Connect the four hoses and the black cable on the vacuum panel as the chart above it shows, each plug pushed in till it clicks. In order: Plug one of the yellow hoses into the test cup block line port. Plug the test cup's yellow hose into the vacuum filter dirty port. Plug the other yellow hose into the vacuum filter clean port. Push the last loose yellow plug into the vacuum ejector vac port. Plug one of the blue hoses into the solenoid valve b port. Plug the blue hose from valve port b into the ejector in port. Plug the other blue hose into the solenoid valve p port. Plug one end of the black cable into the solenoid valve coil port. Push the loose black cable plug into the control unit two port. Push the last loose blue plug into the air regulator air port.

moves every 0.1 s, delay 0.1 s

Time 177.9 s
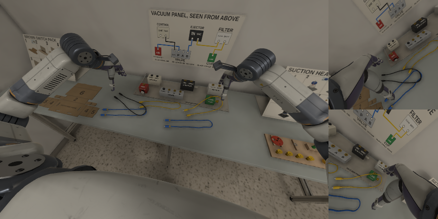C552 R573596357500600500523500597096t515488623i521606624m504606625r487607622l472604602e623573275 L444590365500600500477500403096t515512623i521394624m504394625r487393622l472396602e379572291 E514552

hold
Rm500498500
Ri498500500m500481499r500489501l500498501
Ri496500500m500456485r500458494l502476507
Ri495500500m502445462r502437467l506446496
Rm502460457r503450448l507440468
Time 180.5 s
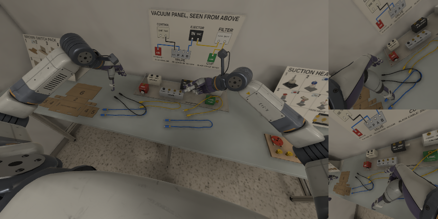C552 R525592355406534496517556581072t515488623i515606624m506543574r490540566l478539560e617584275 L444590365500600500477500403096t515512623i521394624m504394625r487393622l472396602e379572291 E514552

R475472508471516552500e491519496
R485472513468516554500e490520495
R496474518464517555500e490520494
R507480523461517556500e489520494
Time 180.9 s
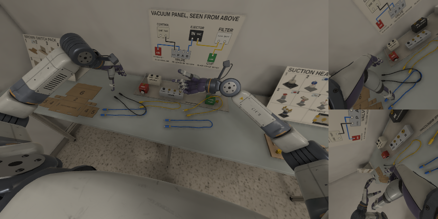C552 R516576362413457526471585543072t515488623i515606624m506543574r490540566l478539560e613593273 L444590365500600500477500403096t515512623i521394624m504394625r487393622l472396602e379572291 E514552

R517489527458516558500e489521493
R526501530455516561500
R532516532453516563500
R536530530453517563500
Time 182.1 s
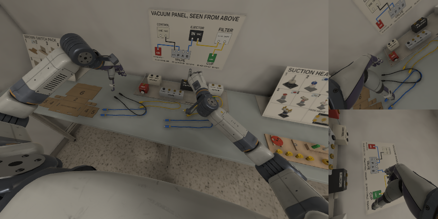C552 R548598382540538583444439556072t515488623i515606624m506543574r490540566l478539560e600608270 L444590365500600500477500403096t515512623i521394624m504394625r487393622l472396602e379572291 E514552

R518477494497523533500e491492518
R524475497495525533500e489489521
R528481499489524531500e488488522
R525494500482518526500e487489519
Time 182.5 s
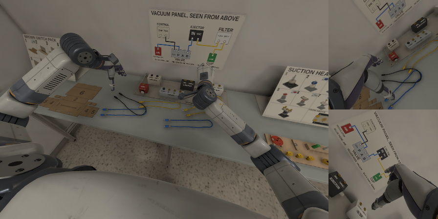C552 R556591380542561567491429570072t515488623i515606624m506543574r490540566l478539560e597606275 L444590365500600500477500403096t515512623i521394624m504394625r487393622l472396602e379572291 E514552

R517512500476509520500
R507525499474500516500
R500531498475494513500e492501504
R495530497478490513500e492504501
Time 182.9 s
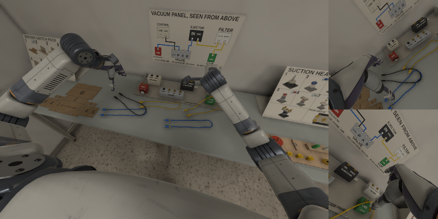C552 R561599379526589537515458590072t515488623i515606624m506543574r490540566l478539560e593603281 L444590365500600500477500403096t515512623i521394624m504394625r487393622l472396602e379572291 E514552

R492528495480487513500e493505500
R490523494483486513500e495504499
R489518493486486513500e495503499
R489514493488487514500e496503499
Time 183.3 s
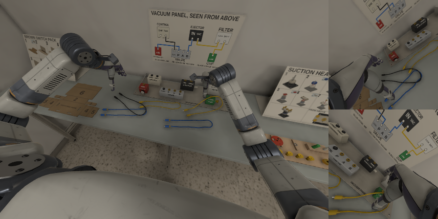C552 R556611375502599511500489599072t515488623i515606624m506543574r490540566l478539560e589605281 L444590365500600500477500403096t515512623i521394624m504394625r487393622l472396602e379572291 E514552

R488510493490488514500e496503499
R488507493492488513500e496503499
R489504493494489512500
R491503493495490512500
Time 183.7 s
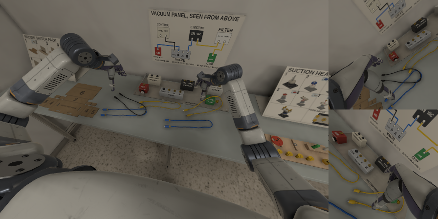C552 R551614372485599498486499599072t515488623i515606624m506543574r490540566l478539560e588606281 L444590365500600500477500403096t515512623i521394624m504394625r487393622l472396602e379572291 E514552

R492500494497491511500
R493499496498492510500
R494499497498494508500
R495499497498495507500
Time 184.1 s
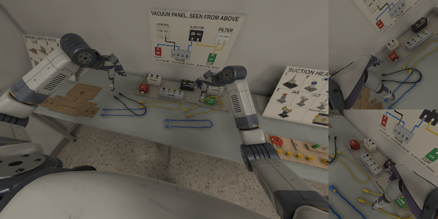C552 R547614369470595490473501596072t515488623i515606624m506543574r490540566l478539560e587606280 L444590365500600500477500403096t515512623i521394624m504394625r487393622l472396602e379572291 E514552

R496498497499496505500
R498499498500497504500
R499500499
hold
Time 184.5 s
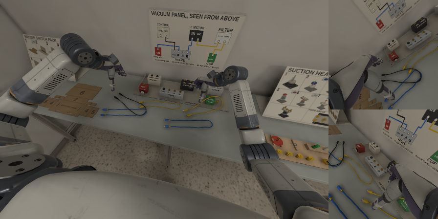C552 R545614368465593488468500595072t515488623i515606624m506543574r490540566l478539560e587607280 L444590365500600500477500403096t515512623i521394624m504394625r487393622l472396602e379572291 E514552

hold
R500516500t500506502i500494502e506503495 L505488495503505499500
R500534500t500512501i500489501e507508489 L511474490505511498500
R501550500i500488501e502513485 L519460484508518497500
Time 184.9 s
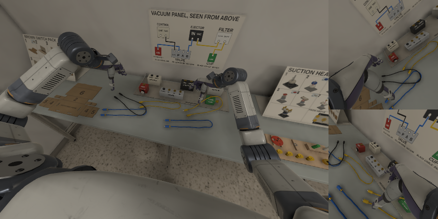C552 R545618368465593488468500595067t515491624i515602625m506543574r490540566l478539560e588607279 L446587363501600503473503404096t515512623i521394624m504394625r487393622l472396602e379572291 E514552

R500554500t500510499i500489496 L525453479510522496500
R500547500t500509494i500488488 L528453476511524494500
R499535499t500512488i500487483 L531456474510524493500
R500519500t501511484i501490487 L534461471509524492500
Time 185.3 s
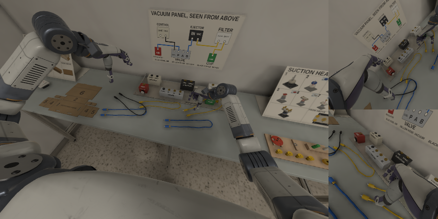C552 R545639368464593488468500595038t515509619i516581614m506543574r490540566l478539560e587613273 L458566354512598517442520421096t515512623i521394624m504394625r487393622l472396602e378568292 E514552

R500507500t501510488i501490494 L536469470508524492500
Rt501512493i501490498 L532481474506520493500
Rt501510498i501495500 L524492481504514494500
Rt501509499i501495500 L512498491
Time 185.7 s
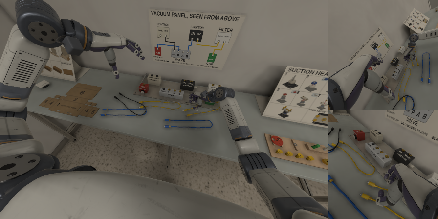C552 R545641368464593488468500595018t517523607i517569608m506543574r490540566l478539560e586614273 L471557344526594521425533442096t515512623i521394624m504394625r487393622l472396602e381570295 E514552

Rt500502499i501495498m500500499r500500499l501501499 L504500497500502498500
R500500500t499498500i500497500m500501500r499500500l501500500
Rt499500500m500500501r499500500
Rt500502500i500499501m500500501r500500501
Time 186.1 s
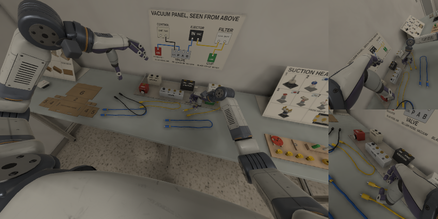C552 R545641368465593488468500595015t516525606i517566608m506544574r490540566l479539560e586614273 L473557343528594521425535444096t515512623i521394624m504394625r487393622l472396602e381571295 E514552

R497503500t501507498i501493497m500500498r500501498l500501498
R491509499500501500500t501502499i500498499m500500499r501500500l500501500e504499499
R486514498t501500501i500502501m500500501e504500498
R486516498500501500500t500499501r500500501l500500501
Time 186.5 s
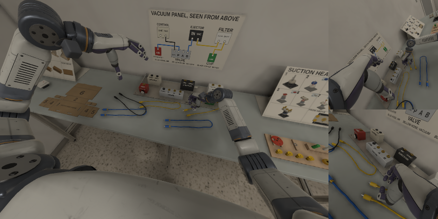C552 R543643368465593488469500595009t517529605i518563606m506543573r490540565l479540559e587614273 L473557343528594521425535444096t515512623i521394624m504394625r487393622l472396602e381571295 E514552

R487516498m500500501
R490514499e497503498
R494511501e501499500
R497508503e503496503
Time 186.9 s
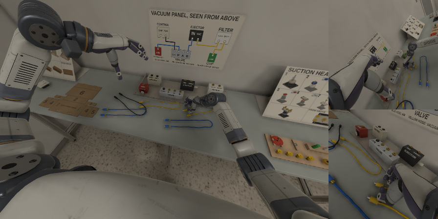C552 R538650367464593489470500595011t517529606i518566608m506543574r490540566l478540560e586614272 L473557343528594521425535444096t515512623i521394624m504394625r487393622l472396602e381571295 E514552

R498506504e502496503
R500506503
R500506500
R500505499
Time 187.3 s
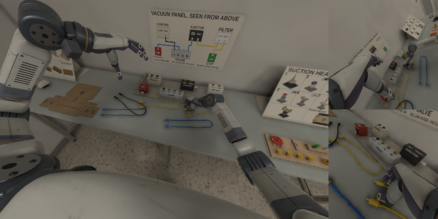C552 R537652369464593489469500595011t517529606i518566608m506543574r490540566l478540560e586614273 L473557343528594521425534444096t515512623i521394624m504394625r487393622l472396602e381571295 E514552

hold
Ri499500500 L500500501
Rt500499501
hold
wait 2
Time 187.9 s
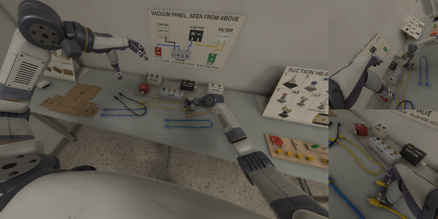C552 R537652369464593489469500595011t517529606i517566607m506543574r490540566l478540560e586614273 L473557343528594521425535444096t515512623i521394624m504394625r487393622l472396602e381571295 E514552

R499503499499501500500t500504501i500495500
hold
hold
R500503500t500502500i501495500
Rt500502500
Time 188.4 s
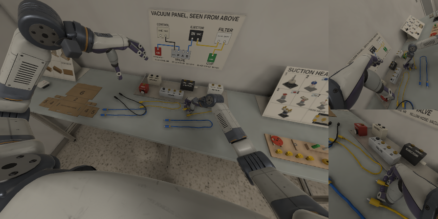C552 R537652368464593489470500595005t518532606i518562608m506543574r490540566l478540560e586614273 L473557343528594521425535444096t515512623i521394624m504394625r487393622l472396602e381571295 E514552

Rt500502500i501495500
Rt500499500i499500500
Rt500505497i501494497m500500498r500500498l501500499
Rt501512493i502489493m500500497r500500497l501500497
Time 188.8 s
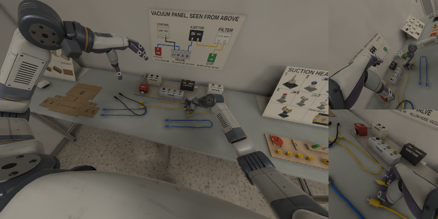C552 R537652369464593489470500595002t518533606i519558608m506543574r490540566l478540560e586614273 L473557343528594521425535444096t515512623i521394624m504394625r487393622l472396602e381571295 E514552

Rt501517491i503485490m500500497r500500497
Rt502515492i503486491m500500497r500500497l500500497
Rt502516492i503484491m500500497r500500497
Rm500500497r500500497l500500498
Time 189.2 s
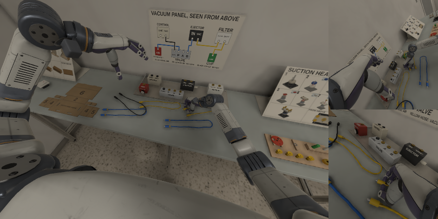C552 R537652368464593489470500595000t518535605i519557606m506543571r490540563l479540557e586614273 L473557343528594521425535444096t515512623i521394624m504394625r487393622l472396602e381571295 E514552

Rm500500497r500500497l501501498
Rm500500497l501501498
Rm500500497r500501497l500501498
R500501499
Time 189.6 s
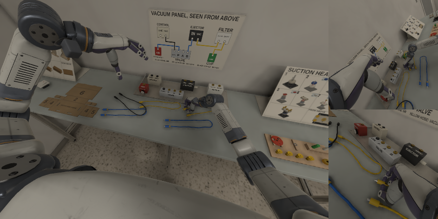C552 R537652369464593489470500595000t518535605i519557607m506543567r490540559l479540554e586614273 L473557343528594521425535444096t515512623i521394624m504394625r487393622l472396602e381571295 E514552

R500498499m500501498l500500498
R500493500
R500488500t501512494i502488493m500501498r500501499l500501498
R500484500t501508496i501492495m500501498
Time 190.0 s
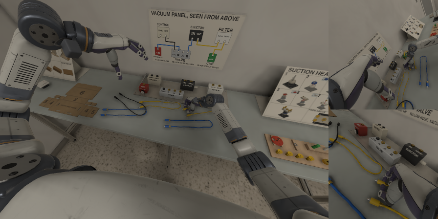C552 R537650368464593488470500595000t518535605i519556607m506544564r490541557l479541551e587613273 L473557343528594521425534444096t515512623i521394624m504394625r487393622l472396602e381571295 E514552

R500483500t501506497i501493496
R500482501r499501499
R500488500
hold
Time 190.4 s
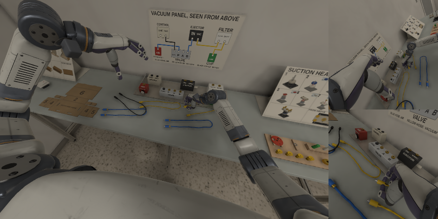C552 R537644368464593489470500595001t518535606i519557607m506545562r490542556l478542550e588612274 L473557343528594521425535444096t515512623i521394624m504394625r487393622l472396602e381571295 E514552

hold
hold
R501491501502500495500t501509496i502491495r500501500l500500501
R503482502504500488500t501510495i502490494
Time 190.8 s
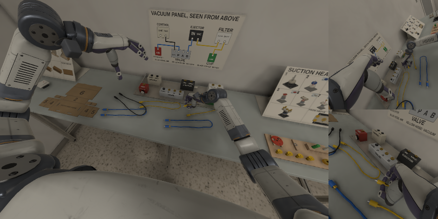C552 R537642368466594489470500595001t518535606i519557607m506545562r490543556l478542550e588612274 L473557343528594521425534444096t515512623i521394624m504394625r487393622l472396602e381571295 E514552

R506473503507501481500t501513494i502488493
R509470504508501477500t501515492i503486491
R512469505508501476500t502517491i502483490
R516471507508501475500t503519489i501482488
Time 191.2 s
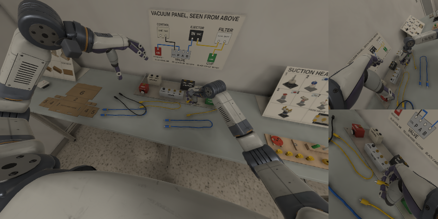C552 R542631370496600500471498596001t517535606i519556607m506545562r490543556l478542551e591606279 L473557343528594521425535444096t515512623i521394624m504394625r487393622l472396602e381571295 E514552

R519475508508501475500t504522487i504480486
R521477510508501475500t504524485i504479484
R523482510508501476500t504522486i505480485
R525485511508501476500t504518490i504483489r500501499l500500499
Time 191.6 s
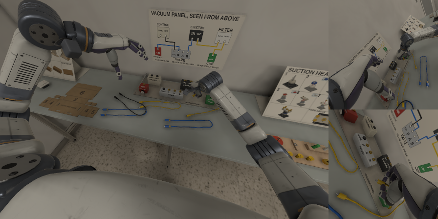C552 R551622374527596511472497596000t517536606i519556608m506545562r490543556l478542551e592601282 L473557343528594521425534444096t515512623i521394624m504394625r487393622l472396602e381571295 E514552

R527490511508501476500t503513493i503487492m500501499r500501498
R528494512508501475500t502511495i502489494
R529500512508501475500r500499500
R530503512508501475500m500499501r500500501
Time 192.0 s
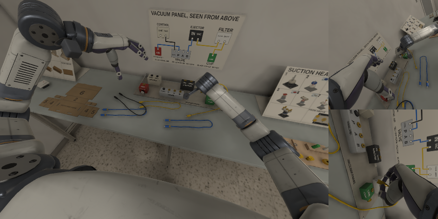C552 R565617380562576522472495596001t518535606i519556608m506546561r490544555l477542550e595596285 L473557343528594521425534444096t515512623i521394624m504394625r487393622l472396602e381571295 E514552

R529509511508501476500
R527515511508501476500e502500498
R525522510508501475500t502513493i503488492l501500501e498503499
R523526509508501476500t501511494i502489493e495506499
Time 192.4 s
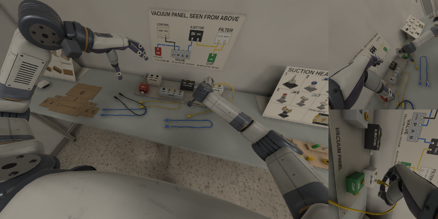C552 R576621385581551527472494596001t518535606i519556608m506545562r490544555l477542550e596596284 L473557343528594521425534444096t515512623i521394624m504394625r487393622l472396602e381571295 E514552

R516525506506500484500t502513493i503488492
R510519503503500493500t501512494i502489493
R505510501t501511494
hold
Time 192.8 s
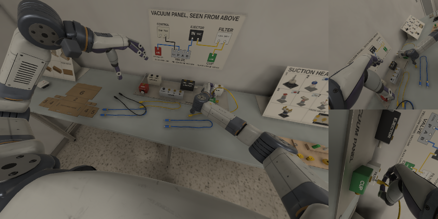C552 R583629387590532530471492595001t518535606i523556608m506545562r490544556l478542551e594599284 L473557343528594521425534444096t515512623i521394624m504394625r487393622l472396602e381571295 E514552

hold
hold
hold
hold
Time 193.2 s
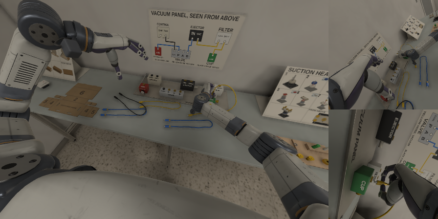C552 R583629387590532530471492595000t517535606i524555608m506545562r490544556l478542551e594599284 L473557343528594521425535444096t515512623i521394624m504394625r487393622l472396602e381571295 E514552

Rt503512494i497489493r500499500
hold
Rt504511495i498490494
Rt504510495i500491494
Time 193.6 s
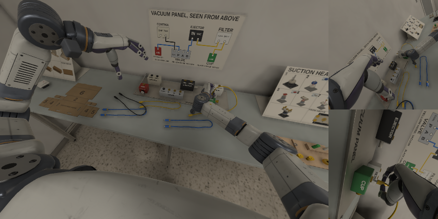C552 R583629387590532530471492595001t518535606i521556608m506545562r490543556l478542551e594599284 L473557343528594521425535444096t515512623i521394624m504394625r487393622l472396602e381571295 E514552

Rt503510495
Rt502509495i499491494
Rt501509496
Ri500492495
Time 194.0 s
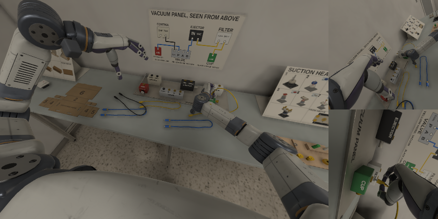C552 R583629387590532530471492595001t520534606i519556608m506545562r490543556l478542551e594599284 L473557343528594521425534444096t515512623i521394624m504394625r487393622l472396602e381571295 E514552

Ri502492496
hold
hold
hold
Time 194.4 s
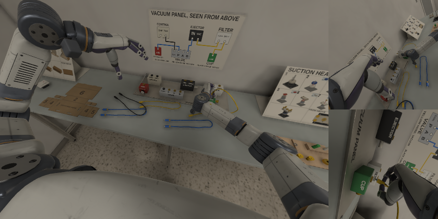C552 R583629387590532530471492595001t520535606i520556608m506545562r490543556l478542551e594599284 L473557343528594521425534444096t515512623i521394624m504394625r487393622l472396602e381571295 E514552

hold
hold
R499500500497500499500
R499501500493500497500
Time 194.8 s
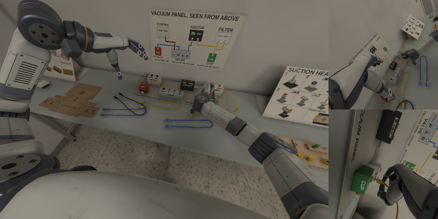C552 R583629387590532530471493595001t520535606i520557608m506545562r490543556l478542551e594599284 L473557343528594521425535444096t515512623i521394624m504394625r487393622l472396602e381571295 E514552

R499501500491500497500
R499501500492500497500
R499502500495500498500
R500505499
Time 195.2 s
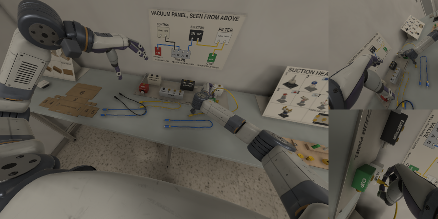C552 R583629387591531526471504596001t520535606i520557608m506545562r490543556l478542551e593597285 L473557343528594521425534444096t515512623i521394624m504394625r487393622l472396602e381571295 E514552

R500506499503500501500
R500506499506500502500
R500506500507500503500
R500507500506499502500t501510495i501489493
